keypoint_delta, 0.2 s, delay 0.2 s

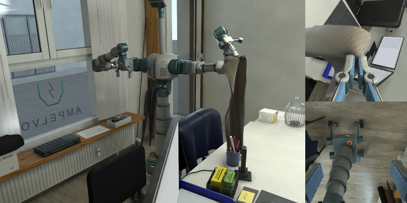R -225 366 1955, 0 100 0, -87 0 49, 96. L 461 181 1512, 25 56 -79, -3 -81 -58, 4. Base. Camera 1539, -1 27 96, 100 4 0

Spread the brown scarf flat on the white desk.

R500500500 L525517528496503499496509506 B500500500
